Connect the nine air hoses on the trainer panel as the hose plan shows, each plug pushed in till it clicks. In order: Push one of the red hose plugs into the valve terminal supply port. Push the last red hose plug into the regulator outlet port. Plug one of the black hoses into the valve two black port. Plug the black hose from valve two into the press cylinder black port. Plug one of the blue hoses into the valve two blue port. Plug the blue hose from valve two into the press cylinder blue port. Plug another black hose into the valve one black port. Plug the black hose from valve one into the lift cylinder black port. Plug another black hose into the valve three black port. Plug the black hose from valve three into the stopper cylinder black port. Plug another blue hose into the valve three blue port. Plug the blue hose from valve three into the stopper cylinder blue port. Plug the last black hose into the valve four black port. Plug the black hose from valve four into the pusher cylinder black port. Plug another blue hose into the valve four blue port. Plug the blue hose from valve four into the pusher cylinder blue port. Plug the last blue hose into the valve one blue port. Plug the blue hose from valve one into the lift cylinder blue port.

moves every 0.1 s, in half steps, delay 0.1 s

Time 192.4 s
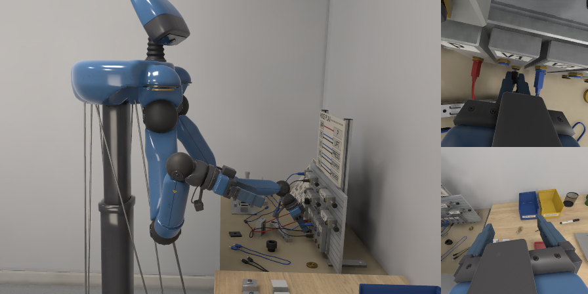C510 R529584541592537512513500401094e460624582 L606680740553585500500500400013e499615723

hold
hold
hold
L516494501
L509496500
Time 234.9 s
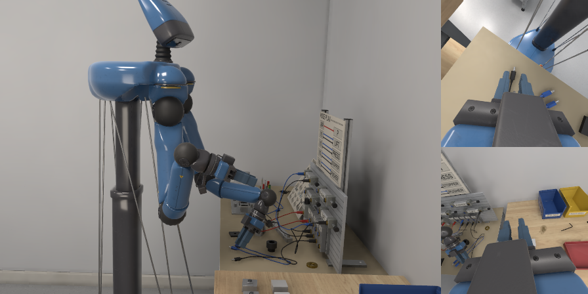C510 R530584586592537512513500401018e460624627 L525678685451584477459500591024e485620739

hold
R501498502
R501498502
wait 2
R500496500 L500494500
R500482500e500482500 L500482500e500482500
R500466500e501464502 L498466501e500464500
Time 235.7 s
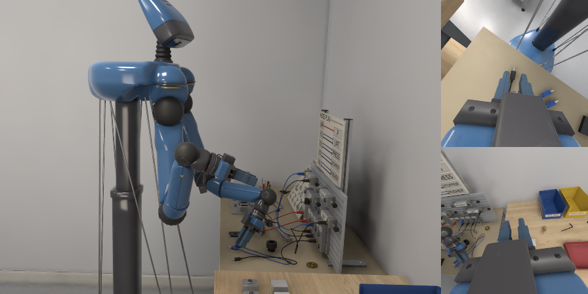C510 R530583586592537512513500401018e460624627 L525677685451584477458500591024e485620739

R498456501e500456500 L498456501e500456500
R498454501e501458497 L498456501e500458500
R498460501e500460500 L500460500e502458499
R500474500e498470505 L500474500e502468499
hold
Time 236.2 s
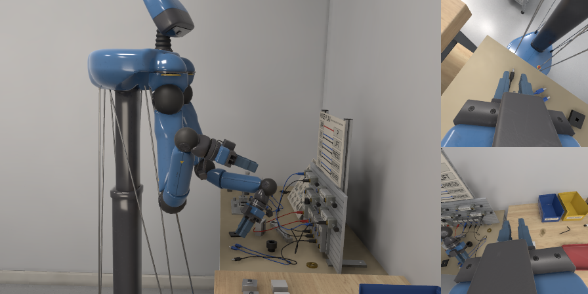C510 R530571586592537512513500401018e460612627 L525666685451584477458500591024e485608739

hold
R500500500
hold
hold
L498514501
L498532501
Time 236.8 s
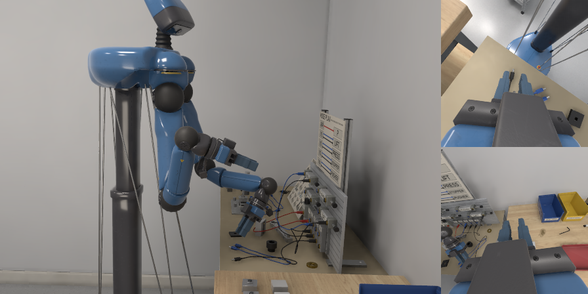C510 R530571586592537512513500401018e460612627 L525666685451584477458500591024e485607739

L501548502
L501558502
L501552502
L501536502
L500516500502500499500
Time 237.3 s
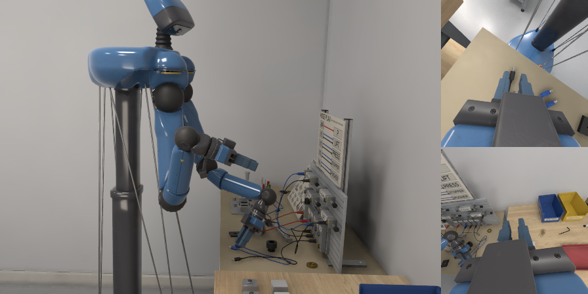C510 R530571586592537512513500401018e460612627 L525679685450584477459500591024e488606738

L498504501
hold
hold
hold
hold
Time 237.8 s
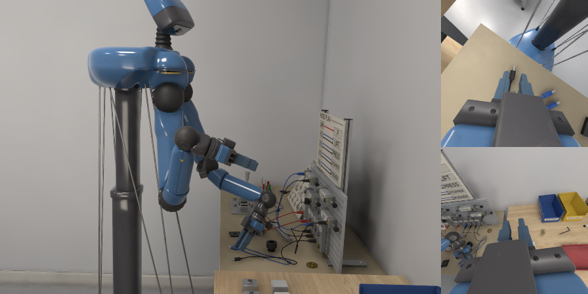C510 R530571586592537512513500401018e460612627 L525681686451584478459500591024e489606737

L496518497498500501500
L495534494498502501500
L496536495
L498534496
L497530499
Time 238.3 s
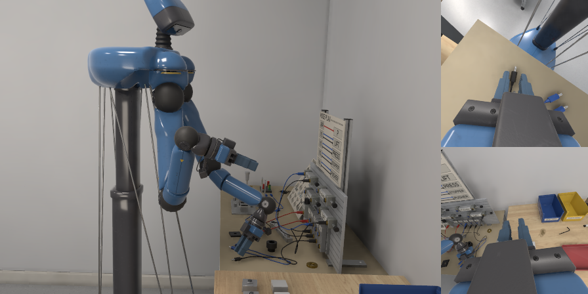C510 R530571586592537512513500401018e460612627 L524689685450584478459500591024e492603734

L500522500
L500512500
L500504500
L500500500
L500500500500500500476
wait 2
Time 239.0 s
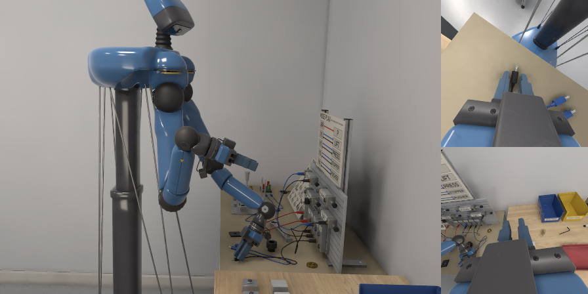C510 R530571586592537512513500401018e460612627 L524692684450584478459500591024e495602733

hold
hold
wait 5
L498500501
hold
hold
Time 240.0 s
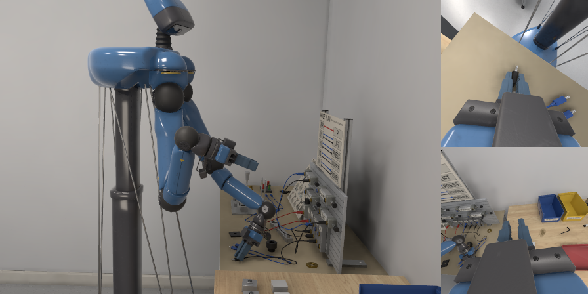C510 R530571586592537512513500401018e460612627 L524692684450584478459500591014e494602733

L498474501
L498446501500498500500
L501420502500492500500
L504402505499486503500
L508410507499476503500
